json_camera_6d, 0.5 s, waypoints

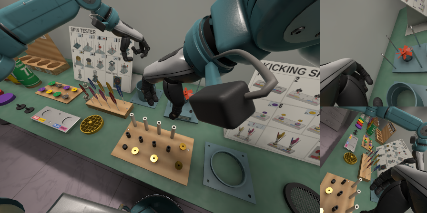R 4 1 247, 1 65 76, -72 -52 46, 48, tips 15 16 124, 21 79 126, 4 79 125. L -97 -194 447, 0 65 76, -86 39 -33, 19, tips 17 -23 106, 17 -71 107, 6 -44 74. Base. Head 12 49. Camera 424, 0 -65 -76
{"right": {"position": [0.004, 0.001, 0.247], "rotation": [-0.698, 0.544, -0.466, -0.716, -0.525, 0.460], "gripper": 0.048, "thumb": [0.015, 0.016, 0.124], "index": [0.021, 0.079, 0.126], "middle": [0.004, 0.079, 0.125]}, "left": {"position": [-0.097, -0.194, 0.447], "rotation": [0.513, 0.648, -0.562, -0.858, 0.390, -0.334], "gripper": 0.019, "thumb": [0.017, -0.023, 0.106], "index": [0.017, -0.071, 0.107], "middle": [0.006, -0.044, 0.074]}, "base": [0.000, 0.000, 0.000], "head": [0.206, 0.858]}

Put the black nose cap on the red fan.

{"right": {"position": [-0.085, 0.054, 0.297], "rotation": [-0.711, 0.535, -0.457, -0.704, -0.539, 0.463], "gripper": 0.031, "thumb": [0.015, 0.023, 0.124], "index": [0.021, 0.068, 0.126], "middle": [0.004, 0.069, 0.125]}, "left": {"position": [-0.097, -0.194, 0.447], "rotation": [0.513, 0.648, -0.562, -0.858, 0.391, -0.333], "gripper": 0.020, "thumb": [0.016, -0.023, 0.106], "index": [0.017, -0.071, 0.107], "middle": [0.006, -0.044, 0.074]}, "base": [0.000, 0.000, 0.000], "head": [0.207, 0.858]}
